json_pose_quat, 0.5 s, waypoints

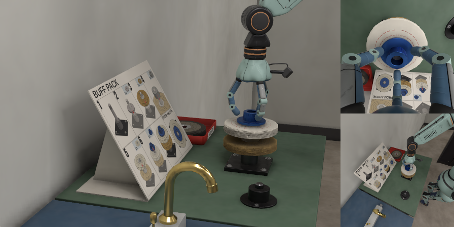R 366 210 161, 1 0 -100, 23 97 0, 62, tips 0 -39 147, 34 19 146, -34 19 146. Base. Camera -141 1644 580, 45 -85 -27, -88 -47 1
{"arm": {"position": [0.366, 0.210, 0.161], "rotation": [0.003, 0.117, 0.993, 0.002], "gripper": 0.062, "thumb": [0.000, -0.039, 0.147], "index": [0.034, 0.019, 0.146], "middle": [-0.034, 0.019, 0.146]}, "base": [0.000, 0.000, 0.000]}

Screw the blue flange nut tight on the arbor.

{"arm": {"rotation": [0.005, -0.401, 0.916, -0.001], "thumb": [0.000, -0.039, 0.146], "index": [0.034, 0.020, 0.146], "middle": [-0.034, 0.020, 0.146]}}
